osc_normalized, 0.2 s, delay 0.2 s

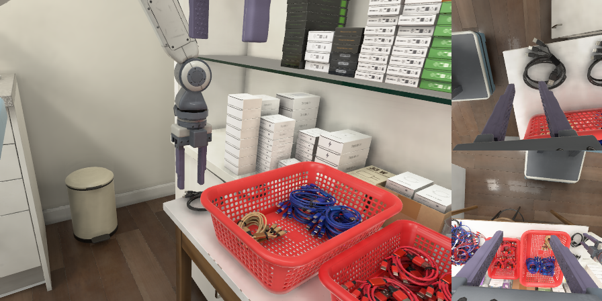R 564 -230 402, 0 0 -100, 0 100 0, 80. L 695 91 76, 0 0 -100, 100 1 0, 40. Camera 419 -463 392, 52 78 -36, 84 -54 5

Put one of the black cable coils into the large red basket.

[0.000, 0.000, 0.000, 0.000, 0.000, 0.000, -1.00, 0.003, -0.002, -0.001, 0.001, -0.005, -0.001, 0.00]
